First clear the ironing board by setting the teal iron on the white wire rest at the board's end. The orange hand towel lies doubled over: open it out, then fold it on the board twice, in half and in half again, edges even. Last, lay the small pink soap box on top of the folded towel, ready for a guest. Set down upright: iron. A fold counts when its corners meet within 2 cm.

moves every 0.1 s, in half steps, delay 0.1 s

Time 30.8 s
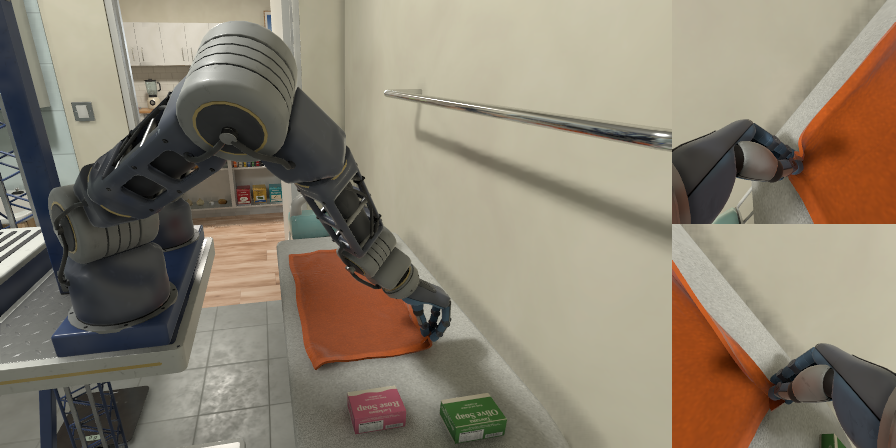C521 R541610400510599501598490518000t509533606i516545606m503546607r489538602e476505348 L522610503509600501402509482000t515468606i517454606m504459607r489462603e431523536

R538514506503500492500e519540492 L535512507503500490500
R526508505501500492500 L524506504
R512504503t504517494i501492497m501494497r500503501 L512502503500500496500t499484494i500510497m500504497r500497500
R504498500t504502498i501503499m500504498r499511501 Lt498498497i501498499m499491500r499488501
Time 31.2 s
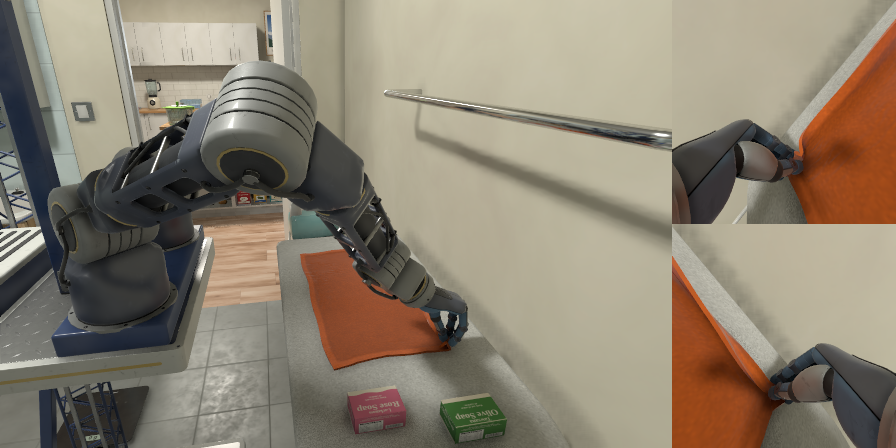C521 R549613401515599502597484518000t509533606i517545606m503546607r489538602e481513348 L530613504514599503403515482000t515468606i517454607m504459607r489462603e435531537

Rt503488499i501513500m501510499r499519501 L500498502t497511499i500488499m499484499r499482500
Rt502485499i500515499m500513499r500518500 Lt497514499i500486499m500483500r500482500
Rt501483499i500514499m500512499r501511499 Lt498515500i500486498m500490499
Rt500491499i500507499m500507499r501507499 Lt499507500i500492499m500493499r501493499
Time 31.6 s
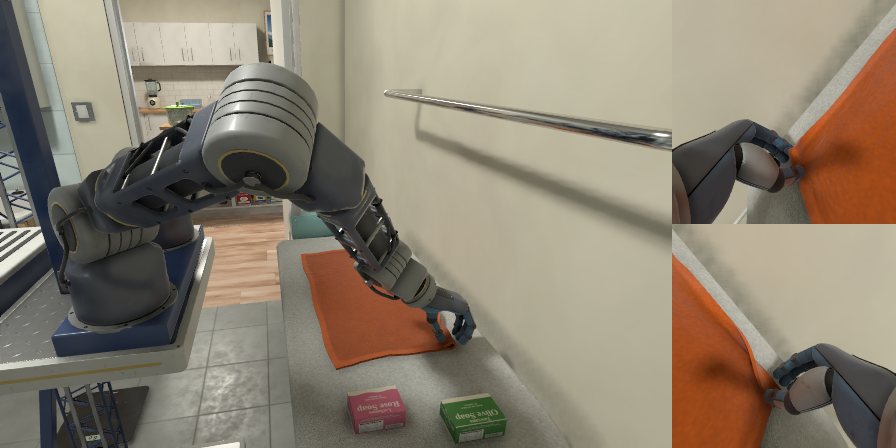C521 R549613401516599502597484518021t512523605i518557606m503557606r489556603e481514348 L530613505515599503403516482021t513478604i518444606m503444606r489444603e435532537

Rt500497500i500502500 Li500497500
hold
Lr500499500
Rm500499500
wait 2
R500498500
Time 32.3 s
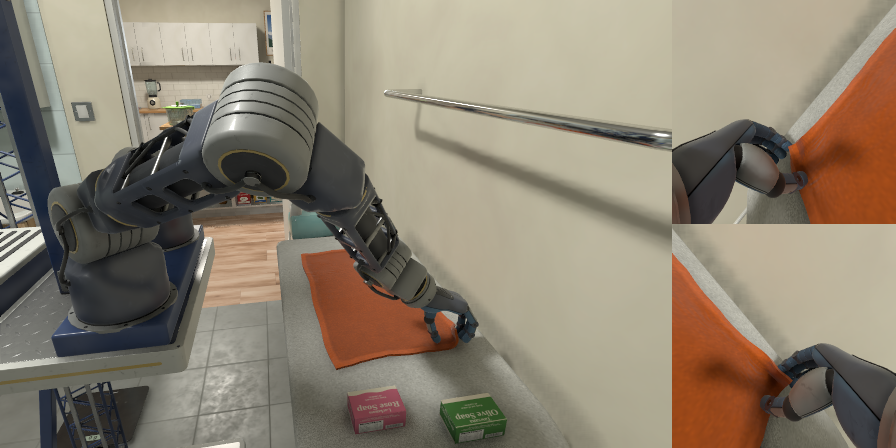C521 R549613401516599502597484518030t512518605i518561605m503560605r490561602e481514348 L530613505515599503403516482031t512482604i518439606m503439605r489439602e435532537

L500496500
R500494500 L502494500
R502490500500500504500t500498500i500502500m500502500r500502500 L502490500500500504500t500502500i500498500m500498500r500498500
R506476499499500512500 L506476503499500512500
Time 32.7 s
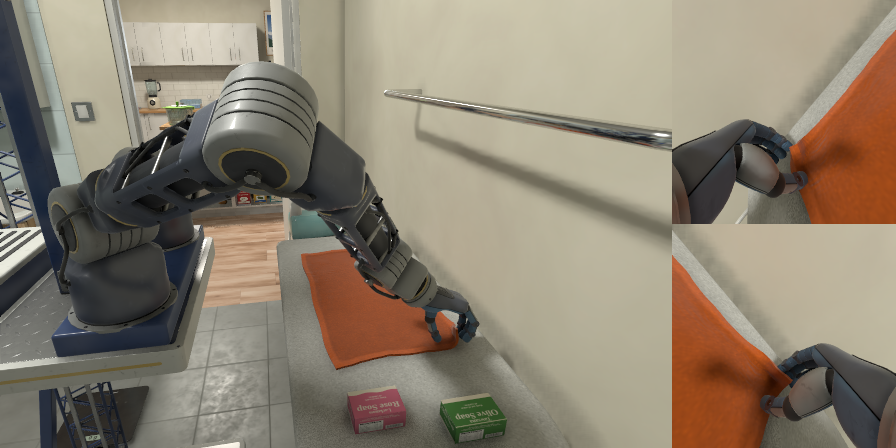C521 R550613401515599502597485518030t512518605i518561605m503560605r490561602e481513348 L530613505515599503403515482031t512482604i518439606m503439605r489439602e436531537

R512458497496500522500 L511458507496500522500i500499500
R514450497495500526500 L513450507496500524500
R514454499496500522500 L512454505496500520500
R510468501 L508470503497500514500
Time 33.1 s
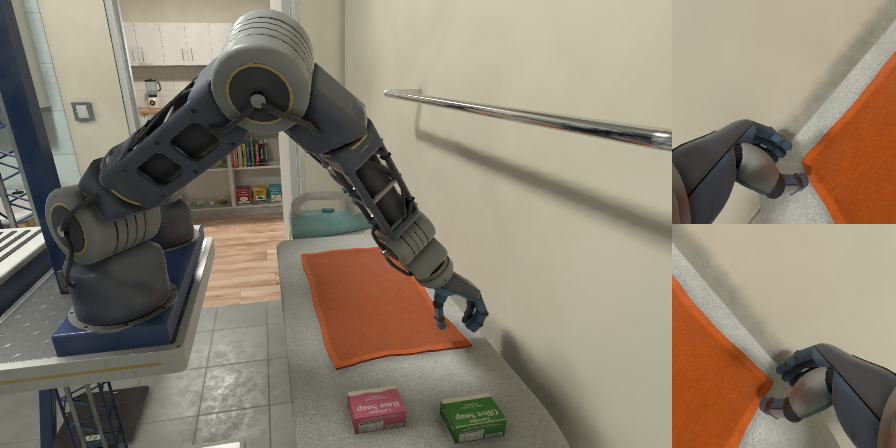C521 R552605401500600500598500518034t512516605i518563605m503562605r490563602e480500363 L532605506501600500402501482034t512484604i518437606m503437605r489437602e441517529

R506482503
hold
R496498500
R496500498
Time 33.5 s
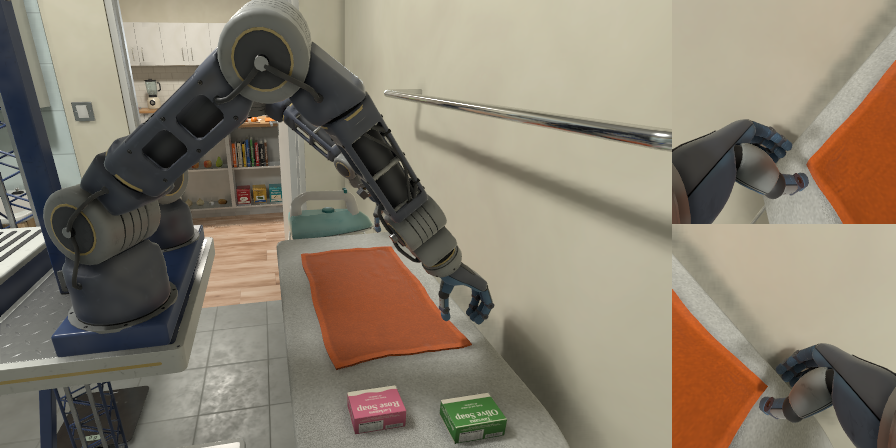C521 R553602401497600499598503518034t512516605i518563605m503562605r490563602e479494375 L533602506496600499402496482034t512484604i518438606m503437605r489437602e443512525

hold
hold
L498498498
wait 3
R499506510500500502500t500502500i500499500r500497500e507506511 L501508488500498502500t500498500i500502500m500501500r500503500
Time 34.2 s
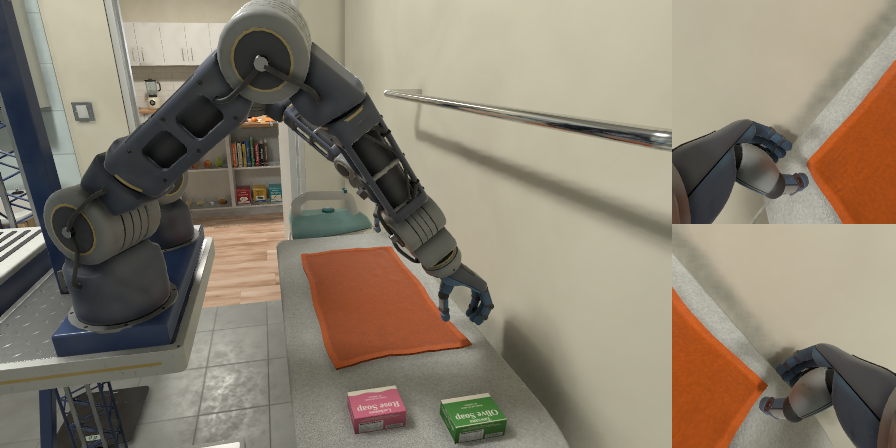C521 R553602401497600499598503518034t512516605i518563605m503562605r490563602e479494375 L533603506496600499402496482034t512484604i518438606m503437605r489437602e443512526

R502516520500498504500t501507499i500497500m500499500 L505518474t501494499i500504499m500502499
R503528532499496506500t500503500m500497500 L510528461500498504500t500497500i500503500m500503500
R504534541499496506500t500505499m500499500 L514534455499496506500t500496500i500503500m500501500
R505538535500496504500t500499500 L512538461499496506500t500502500i500499500m500499500
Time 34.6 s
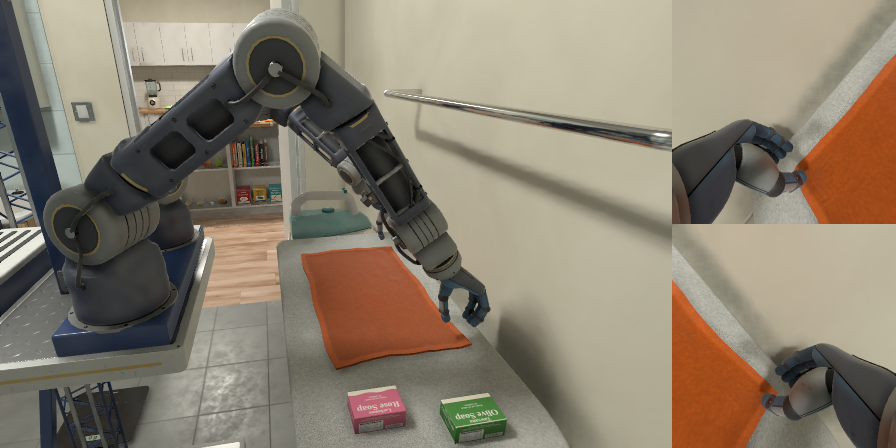C521 R554607406494600499598506520028t513520604i518560605m503561605r490560602e481496380 L535607500494600499402494480028t513480604i518441605m503439605r489440602e447514524

R502536522500498504500m500499500 L507536473t500501500i500499500m500501500
R499528510 L503528486i500499500
R500518504t500503500i500495500m500496500r500495500 L498520496t500496500i500505500m500505500r500504500
R496510496m500496500 Lm500505500
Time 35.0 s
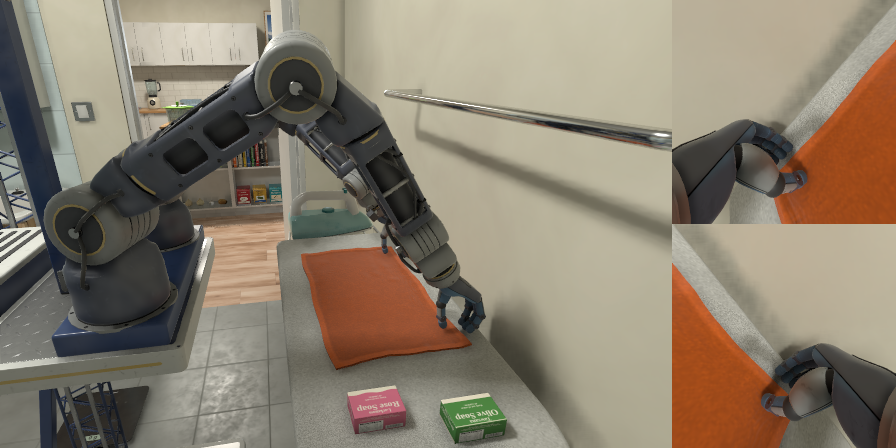C521 R554614410491600498597509521027t513520604i518560605m503560605r490560602e486501385 L537615495492600499403492479028t513481604i518440605m503440605r489440602e453520522

R494502499i500495500m500496500r500495500 L494500497t500496500i500505500m500505500r500504500
R492498499t500503500i500495500m500495500r500495500 L492498497t500496500i500505500m500505500r500504500
R492498497t500503500i500495500m500496500r500495500 L492498499i500505500m500505500r500504500
R492498497i500495500m500495500r500495500 L492498499t500497500i500506500m500505500r500504500
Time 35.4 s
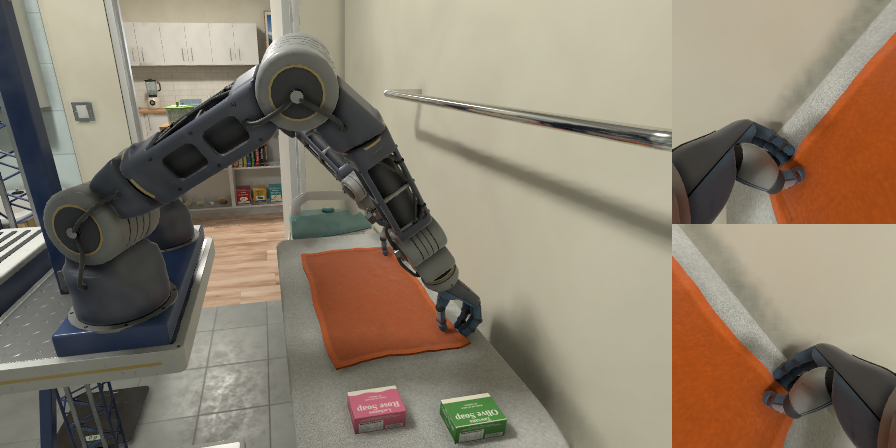C521 R554615410491600498597509521017t513524604i518553605m503554605r490553602e486503382 L536615495492600499403492479017t513476604i518447605m503446605r489445602e453520522

R492498499t500503500i500494500m500495500r500495500 L492498499t500497500i500506500m500505500r500505500
R490498497t500503500i500494500m500495500r500495500 L492496497t500496500i500506500m500505500
R490496497t500503500i500494500m500495500r500495500 L492496497i500506500m500505500r500505500
Rt500503500i500494499m500495500r500495500 L492496497t500496500i500506499m500505500r500505500
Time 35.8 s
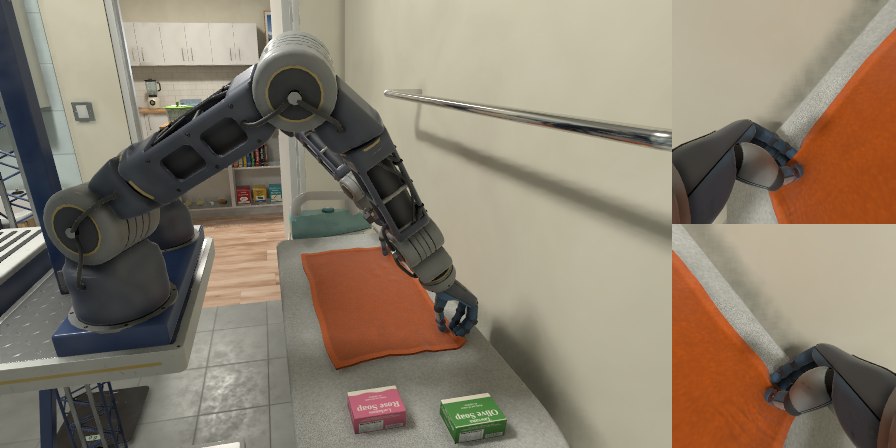C521 R552615409491600498597509521008t513527604i518547606m503548605r489547602e486503379 L534615495492600499403492479007t513472604i518453606m503452605r489450602e452520522

R496496500t499504500i500494499m500495500r500495500 L494496499t500496500i500507498m500505500r500505500
R496496500i500494499m500495500r500494500 Lt500495500i500507498m500506500r500505500
R496494500t500504500m500495500r500494500 L498496500t500494500m500506500r500505500
R498496500t500506500m500494500 Lt500496499i499503499m501502499r500506500
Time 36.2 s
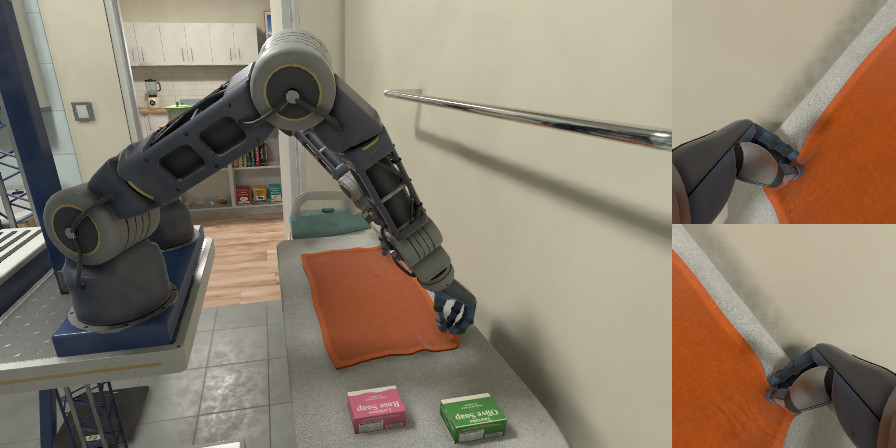C521 R552614409491600498597509521001t513529605i518542606m503543606r489541603e486502379 L534615495492600499403492479002t513472605i519457606m503457606r489456602e452519523

R496496500 L496496500t500489497i499505498m501504498
R490490497t500506499i499496499m500498499 L490490497500500502500t501484495i498509497m501506497
R482482496t501511496i499495498m501495497 L484482496t501481494i498511496
R475472493498500502500t501516494i499493497m501494496 L475470493500500502500
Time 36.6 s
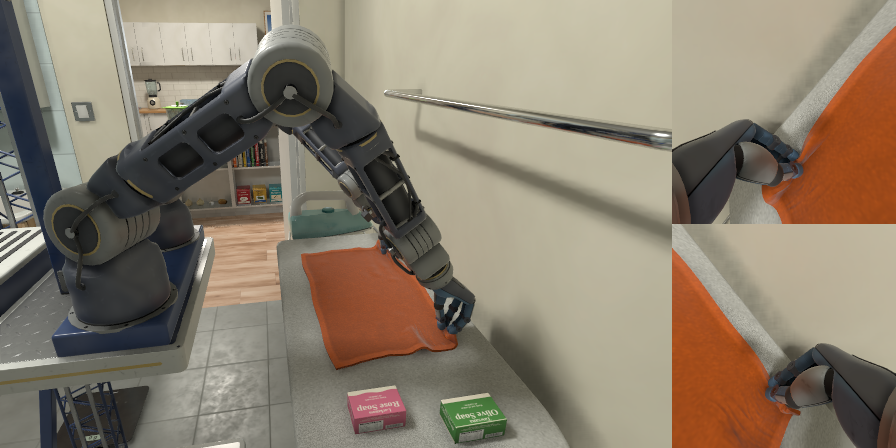C521 R551613409491600498597509521000t513530606i518538604m503542607r489538602e485501379 L533613494491600498403491479001t513471605i518457606m503458606r489461602e451518522

R469464493t501516494i499493497m501493496e473462505 L469464493m501506497
R471466493 L471466493
R477478494 L478476494498500502500
R486488497 L488486497
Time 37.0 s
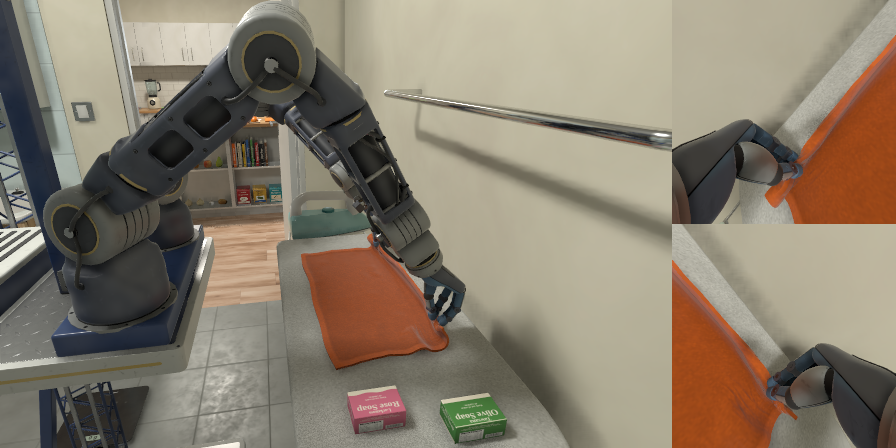C521 R545607408491600497597510521000t513532605i519537604m503542607r489538602e480494379 L527607493490600498403490479000t512471606i517457606m504459606r489462602e447512522

R494494499 L494494499
hold
hold
hold
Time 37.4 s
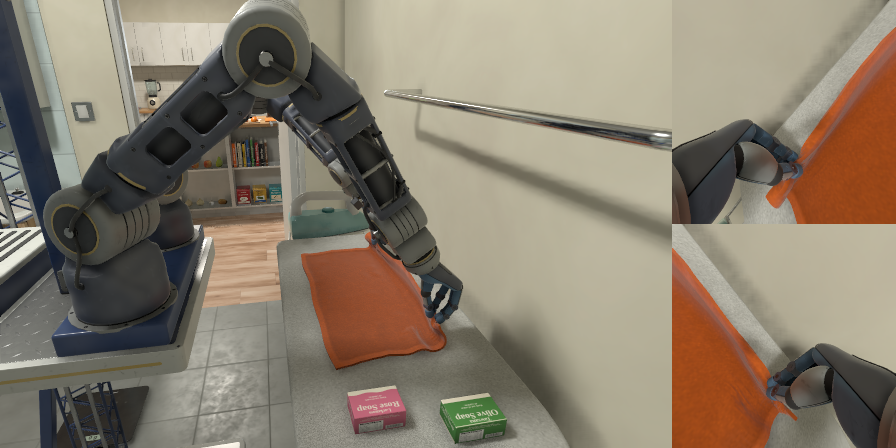C521 R544606408491600497597510521000t512532605i519536603m503542607r489538602e479493379 L526606493490599497403489479000t512471606i517457606m504459606r489462602e446510522

hold
R498500498
hold
hold
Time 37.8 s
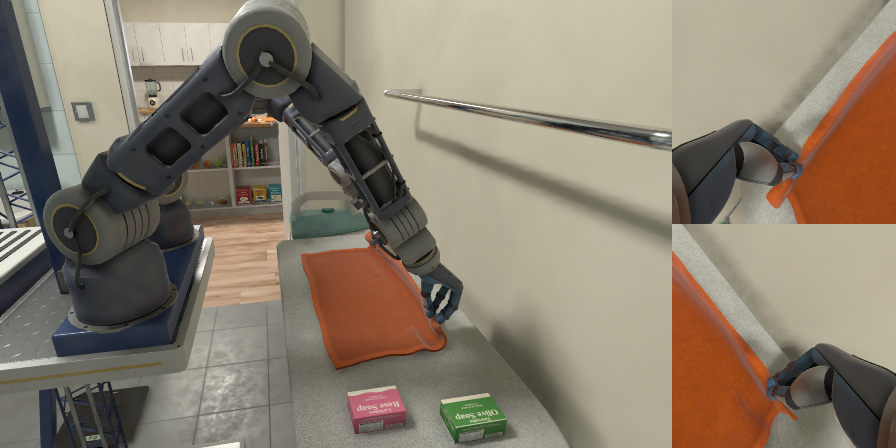C521 R544606408491600497597510521000t512532605i519536603m503542607r489538602e479493379 L526606493490599497403489479000t512471606i517457606m504459606r489462602e446510522

hold
hold
hold
R488490497500500502500 L488492499
R477482494 L476482496500500502500e484486502
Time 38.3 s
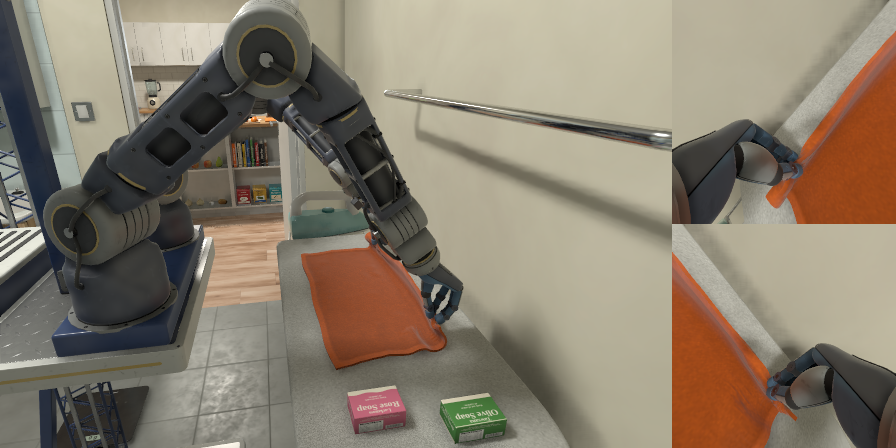C521 R544606408491600497597510521000t512532605i519536603m503542607r489538602e479493378 L526606493490599497403489479000t512471606i517457606m504459606r489462602e446510522

R459472488500500504500 L459470492500500504500e472472501
R443466484499500506500 L443464488499500506500e462460498
R429468483499500506500 L427468487499500506500
R422480480499500506500 L421478486499500506500
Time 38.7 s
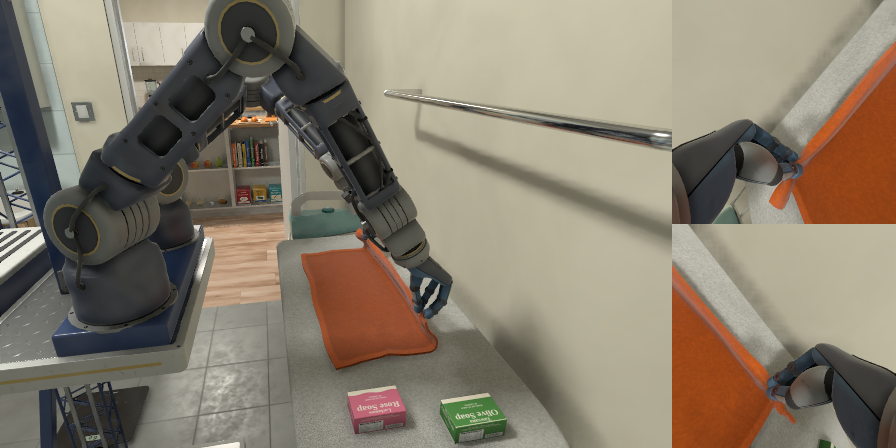C521 R538602406488599497597512521000t512532605i519536603m503542607r489538602e473486381 L520602492488599497403487479000t512471606i517457606m504459606r489462602e440504522

R420498476497500508500 L421496486499500508500
R424512478497500508500 L423512486497500508500
R430526481499500506500 L429526487497500506500
R437534484500500504500e504524434 L437532488500500504500
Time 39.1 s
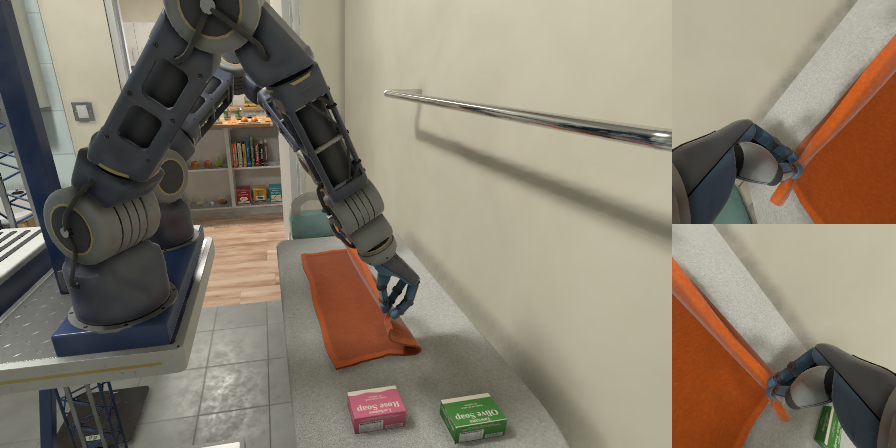C521 R522599402483599496596517521000t512532605i519536603m503542607r489538602e465481375 L504599489483598497404483479000t512471606i517457606m504459606r489462602e432498522

R447536485500500504500e512530441 L447534489500500504500
R457534488 L457534492
R465530491 L464530494
R473526493 L470528497
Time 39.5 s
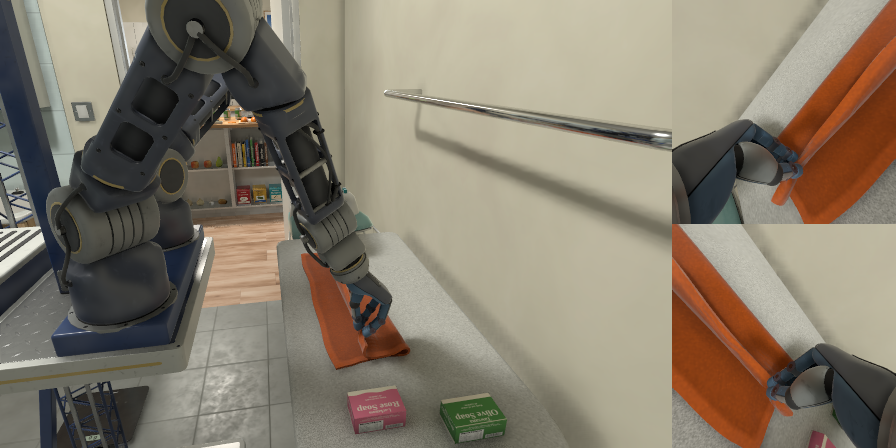C521 R509607399480598496596520521000t512532605i519536603m503542607r489538602e467486362 L491607486480598496404480480000t512471606i517457606m504459606r489462602e430501526

R478520494 L478520498
R486512495 L486512499
R492504497 L492504499
L496500500
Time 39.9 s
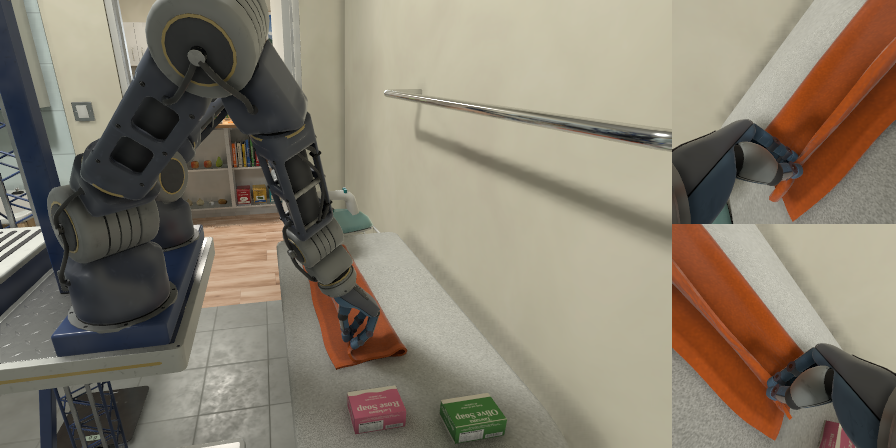C521 R505612398480598496596520521000t512532605i519536603m503542607r489538602e469490356 L486612486480598496404480480000t512471606i517457606m504459606r489462602e429506529

R498500498
hold
L498498500
R494498495 L494498497
R491498493i498495498r500501500 L488498495t502482494i500510496
